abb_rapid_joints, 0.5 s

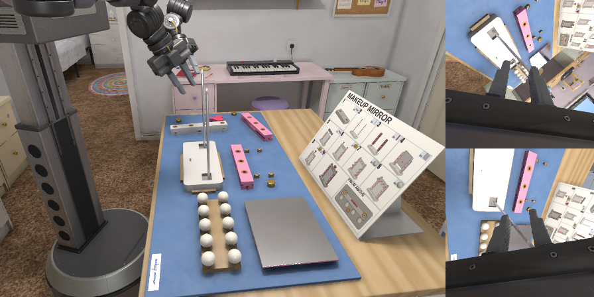R joints 85 27 -90 110 -69 -24 -154, 536 -95 1121, 38 28 -88, 53 72 45, 30. L joints 90 43 -123 133 -24 -47 43, 458 158 1086, 55 -39 -74, 75 -15 64, 30. Torso joints 922. Base. Camera 879 -897 1386, -24 84 -48, 96 28 0
T_ROB_R: MoveAbsJ [84.6,27.3,-90.0,110.2,-68.8,-24.4,-153.9], vmax, fine, tool0;
T_ROB_R: g_MoveTo 29.8;
T_ROB_L: MoveAbsJ [90.2,43.4,-122.6,132.6,-24.3,-47.1,43.4], vmax, fine, tool0;
T_ROB_L: g_MoveTo 29.6;
Set_torso [921.8];
Set_base [0.0,0.0,0.0];

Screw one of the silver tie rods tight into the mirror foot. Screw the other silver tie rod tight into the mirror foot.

T_ROB_R: MoveAbsJ [103.1,9.8,-113.2,69.8,-73.4,19.3,-163.9], vmax, fine, tool0;
T_ROB_L: MoveAbsJ [106.5,27.1,-123.5,127.4,-46.5,-27.6,104.5], vmax, fine, tool0;
Set_base [0.1,0.0,0.0];
